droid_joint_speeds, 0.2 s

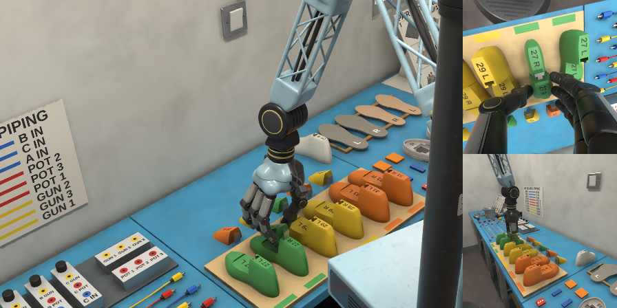R joints 5 34 21 130 -13 18 -64, 529 143 110, -1 13 -99, 2 99 13, 34, tips 0 -25 176, 30 26 182, 0 33 181, -30 44 178. Torso joints 529. Camera -557 700 1067, 78 -33 -53, -44 -89 -9

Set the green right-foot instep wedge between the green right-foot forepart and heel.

[-0.03, 0.03, -0.02, 0.00, -0.01, -0.04, 0.02, 0.88, 0.000, 0.000, 0.000, 0.000, 0.000, 0.000, 0.000, 0.000, 0.000, 0.000, 0.000, 0.000, 0.000]
